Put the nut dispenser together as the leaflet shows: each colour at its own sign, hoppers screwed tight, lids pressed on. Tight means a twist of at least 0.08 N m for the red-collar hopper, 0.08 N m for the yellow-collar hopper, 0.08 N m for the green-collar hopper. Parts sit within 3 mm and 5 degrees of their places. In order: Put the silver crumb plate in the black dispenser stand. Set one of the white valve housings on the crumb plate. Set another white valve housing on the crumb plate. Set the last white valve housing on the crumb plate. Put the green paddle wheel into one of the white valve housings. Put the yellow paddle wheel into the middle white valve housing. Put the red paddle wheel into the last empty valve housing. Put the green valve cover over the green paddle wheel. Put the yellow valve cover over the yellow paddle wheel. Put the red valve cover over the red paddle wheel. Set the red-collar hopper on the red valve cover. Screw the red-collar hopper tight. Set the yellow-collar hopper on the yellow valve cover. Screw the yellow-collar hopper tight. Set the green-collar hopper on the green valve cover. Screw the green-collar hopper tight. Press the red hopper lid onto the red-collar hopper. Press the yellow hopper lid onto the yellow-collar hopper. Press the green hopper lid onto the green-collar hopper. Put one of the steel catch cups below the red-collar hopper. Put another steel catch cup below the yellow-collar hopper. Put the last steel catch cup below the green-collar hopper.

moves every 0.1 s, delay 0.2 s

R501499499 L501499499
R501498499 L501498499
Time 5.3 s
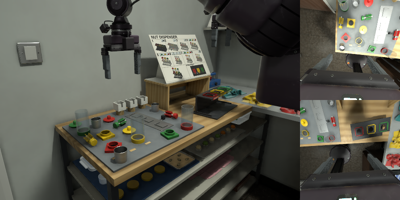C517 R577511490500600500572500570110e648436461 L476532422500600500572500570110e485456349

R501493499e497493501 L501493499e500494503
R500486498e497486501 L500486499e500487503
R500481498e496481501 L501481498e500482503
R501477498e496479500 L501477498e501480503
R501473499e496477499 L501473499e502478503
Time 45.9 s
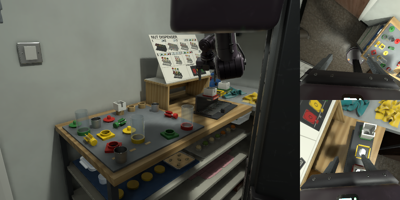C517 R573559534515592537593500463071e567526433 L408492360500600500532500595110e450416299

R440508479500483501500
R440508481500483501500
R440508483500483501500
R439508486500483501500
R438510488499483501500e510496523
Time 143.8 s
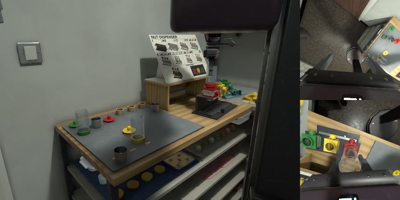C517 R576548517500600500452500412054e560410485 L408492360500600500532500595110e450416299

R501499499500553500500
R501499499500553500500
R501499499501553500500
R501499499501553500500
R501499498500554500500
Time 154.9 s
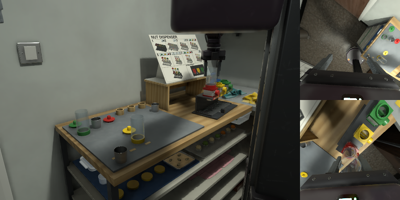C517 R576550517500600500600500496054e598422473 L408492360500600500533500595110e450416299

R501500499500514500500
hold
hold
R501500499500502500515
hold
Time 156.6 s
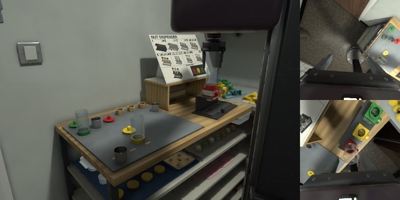C517 R575537515500600500600500502070e598414466 L408492360500600500532500595110e450416299

R453505459499482500500
R454515460500482501500
R456520461500483501500
R456522461500483500500
R455522460500482500500
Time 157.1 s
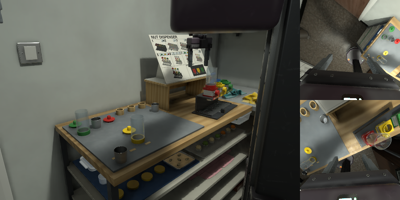C517 R552536496500600500592500539076e596412467 L408492360500600500532500595110e450416300

R454521460500483500500
R453521460500483500500
R453521459500482501500
R454522459500482501500
R454522459500483500500
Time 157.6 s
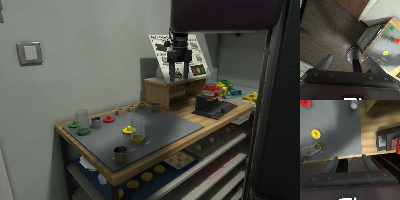C517 R527548474501600500574500567076e583432488 L408492360500600500532500595110e450416299

R453522459500483500500
R452520458500483500500e439574498
R454519457500483500500e433554492
R459518463500484500500e437531490
R467518470500487500500e447515490
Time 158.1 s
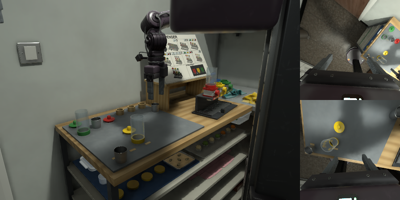C517 R501560452500600499548500588076e556474497 L408492361500600500533500595110e450416299

R478514480500492501500e462505491
R489510489501495501500e477500495
R497505495e489499498
hold
hold
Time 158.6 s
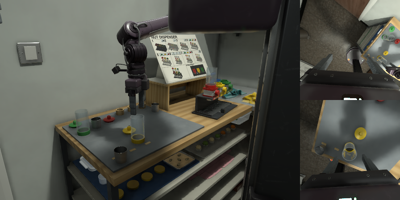C517 R485569438500600500529500596076e531482492 L408492360500600500532500595110e450416299

hold
R500500499
hold
R501506499
R501518501
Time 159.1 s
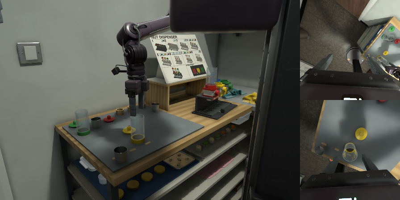C517 R485570438500600500528500596076e531482492 L408492360500600500532500595110e450416299

R501527501
R500530501
R500525500
R500517499
R501510500
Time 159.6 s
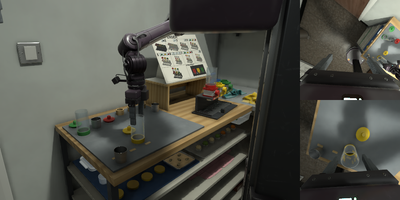C517 R484580438500600500528500596076e531486490 L408492360500600500532500595110e450416299

hold
hold
hold
R501499499500500500471
hold
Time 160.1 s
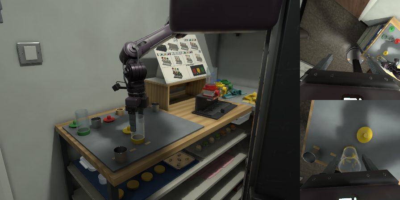C517 R484586438500600500528500596076e531488489 L408492360500600500533500595110e450416299

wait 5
R501500500500500500490
hold
hold
hold
hold
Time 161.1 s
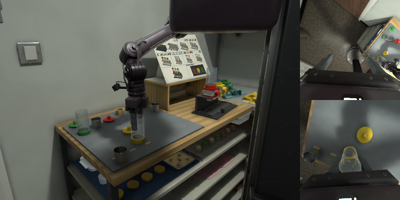C517 R484586438500600500528500596054e531488489 L408492360500600500532500595110e450416299

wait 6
R501488504500498500500
R502476511500494500500
R503470527500485500500
R505470542500476500500
R508470552499470500500
R510470556500467500500
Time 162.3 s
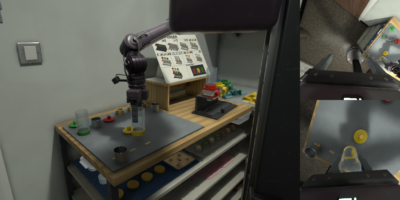C517 R485577444500600500517500599054e535482493 L408492360500600500533500595110e450416299

R513469555500466500500
R516469554500464500500
R518470554501463500500
R520471553501462500500
R523471551500461500500
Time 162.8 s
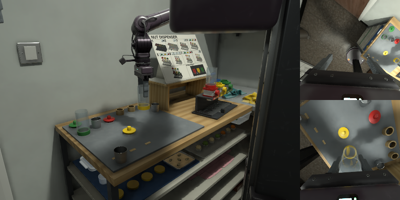C517 R490561474500600499456501590054e555465499 L408492360500600500532500595110e450416299

R525472548500460500500
R529472544501460500500
R532472540501460500500
R536472536500460500500e525488490
R539473533500460500500e525488488
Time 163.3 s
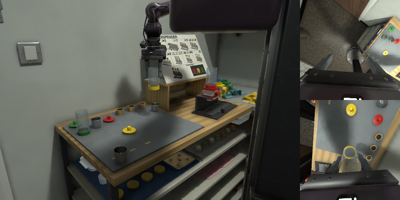C517 R503545503500600500407500537054e572452496 L408492361500600500532500595110e450416299

R544477530500460500500e524479486
R547481527501460500500e518468485
R548488525501460500500e513463484
R550495522501460500500
R552499518501460500500
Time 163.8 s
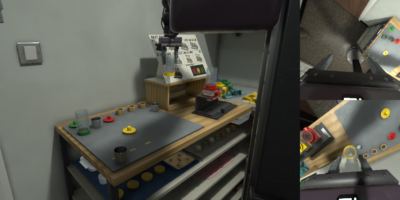C517 R525533522500600500407500463054e587440488 L408492361500600500533500595110e450416299

R555500514500460500500
R560500511500461500500
R563500508500461500500
R565500504500461500500
R563501500501462500500e503485488
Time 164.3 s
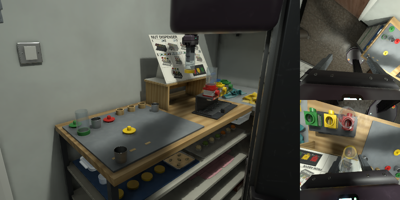C517 R554532532500600500458500409054e593425479 L408492360500600500532500595110e450416299

R556507498501467500500e503493493
R546514497500474500500
R531518497500482500500
R518517498500489499500
R510512498500494499500
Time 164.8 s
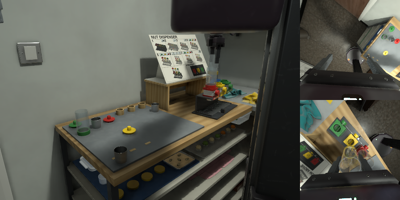C517 R585536534499600500521500402054e594419473 L408492360500600500532500595110e450416299

R506506498
R503502498501499500500
hold
hold
hold
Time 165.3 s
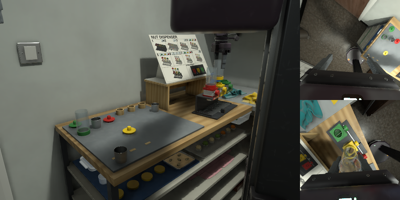C517 R591542534500600500532500405054e594421475 L408492361500600500533500595110e450416299

R501505499
R501511499
R501511499
R501508499
R501506499
